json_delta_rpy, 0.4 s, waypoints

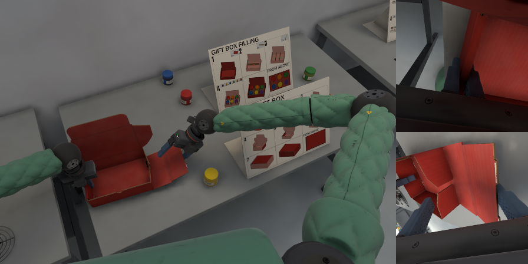R 681 -172 95, 3 64 -77, -4 -76 -64, 95. L 693 148 36, -1 -9 -100, -5 -99 9, 9. Base. Camera 66 -16 1076, 56 -23 -80, -34 -94 4

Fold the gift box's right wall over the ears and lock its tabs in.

{"right": {"position": {"x": 0.0, "y": -0.2, "z": 0.3}}, "left": {"position": {"x": -1.1, "y": -3.6, "z": -2.3}, "rotation": {"roll": 4.2, "pitch": -0.3, "yaw": 0.0}, "grip": 0.05}}
